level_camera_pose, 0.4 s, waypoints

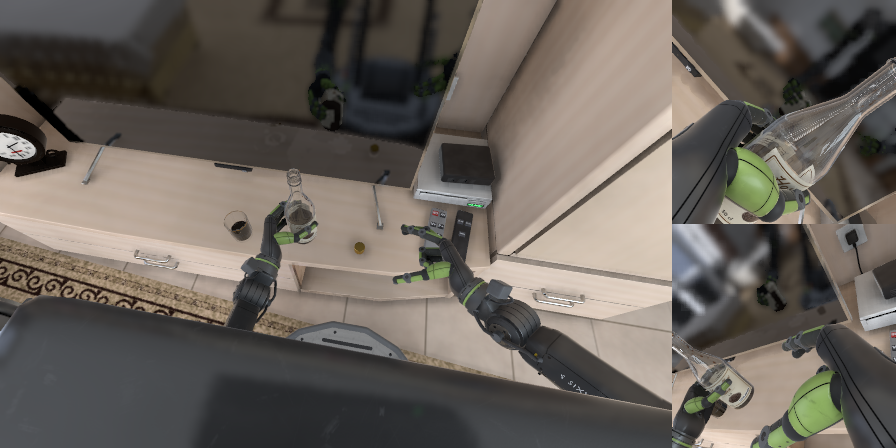R 138 582 245, -91 34 24, 26 1 97, 96, tips 15 -11 123, 24 104 125, 6 104 126, -10 40 66, -21 39 60. L -76 639 373, 83 4 55, 55 4 -83, 56, tips 17 -11 124, 20 -83 125, 3 -82 126, -13 -83 122, -28 -89 109. Camera 810, 0 88 48, 100 0 0
R535645311409534524526501597096t500500500i500500500m500500500r500500500l500500500 L481660343583504555555504417056t500500500i500500500m500500500r500500500l500500500

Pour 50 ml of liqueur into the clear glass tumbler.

R534645311l501500500 L485667343583504555555504416041t504443477i500534492m501519496r502507499l500501500
